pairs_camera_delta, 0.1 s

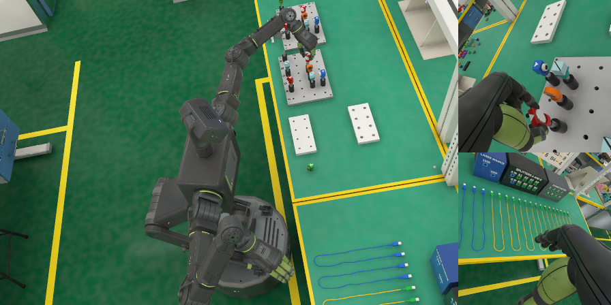R 140 346 1460, 19 53 83, 86 31 -40, 96, tips 15 -12 123, 21 106 124, 4 106 125, -13 107 122, -28 104 102. L 367 -448 2174, 19 53 83, -77 -45 46, 13, tips 15 -26 124, 16 -64 125, 6 -45 63, -10 -42 56, -22 -42 51. Camera 1750, -19 -53 -83

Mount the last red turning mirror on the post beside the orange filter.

R: position x=+0 y=+0 z=+0 rotation rx=+0.1 ry=+0.0 rz=+0.0 | L: position x=+2 y=+3 z=+9 rotation rx=+0.1 ry=+0.3 rz=+0.5 grip=-13 thumb thumb_x=+1 thumb_y=-13 thumb_z=-3 index index_x=+1 index_y=+12 index_z=-3 middle middle_x=+0 middle_y=+1 middle_z=+0 ring ring_x=+0 ring_y=+0 ring_z=+0 little little_x=+1 little_y=+1 little_z=+1
